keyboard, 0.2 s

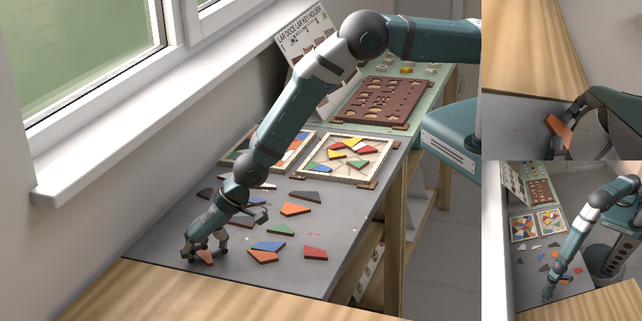R -147 868 1285, -6 98 17, -95 -1 -33, 12, tips 18 28 107, 17 65 108, 7 44 67. Base. Camera 866, -4 44 90, 100 8 0

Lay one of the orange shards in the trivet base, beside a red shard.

> r2 s1 x4
